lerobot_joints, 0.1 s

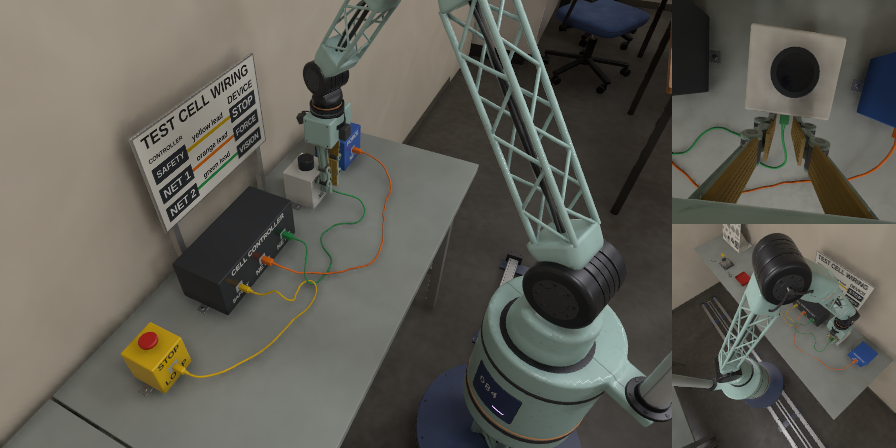R joints 79 33 112 0 35 -20, 159 -687 80, 0 0 -100, -86 -50 0, 28. Torso joints 5. Base. Camera 704 252 977, -37 -61 -70, -85 53 -2
{"j1.pos": 79.4, "j2.pos": 32.7, "j3.pos": 111.9, "j4.pos": 0.3, "j5.pos": 35.2, "j6.pos": -20.0, "grip.pos": 16, "t1.pos": 5.3, "forward.pos": 0.0, "left.pos": 0.0, "turn_left.pos": 0.0}

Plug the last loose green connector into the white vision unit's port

{"j1.pos": 79.9, "j2.pos": 30.2, "j3.pos": 113.1, "j4.pos": 0.3, "j5.pos": 36.6, "j6.pos": -20.5, "grip.pos": 16, "t1.pos": 5.4, "forward.pos": 0.1, "left.pos": -0.1, "turn_left.pos": 0.0}
